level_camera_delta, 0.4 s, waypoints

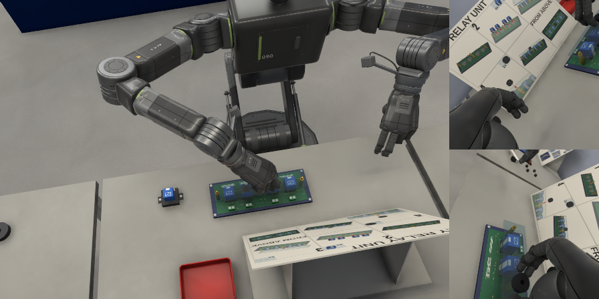R 26 852 434, -1 100 1, 95 1 -31, 31, tips 15 23 124, 24 70 125, 7 69 125, -10 41 63, -22 40 57. L 348 799 523, -1 100 0, 29 0 96, 67, tips 15 -6 124, 24 -88 125, 6 -88 125, -10 -40 66, -21 -39 60. Base. Camera 923, -7 84 53, 100 8 0

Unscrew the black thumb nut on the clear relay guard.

R501499499499575500500t500500500m500500500r500500503l500500502 L500500500500500500499t500500500i500500500m500500500r500500500l500500500 B500500500
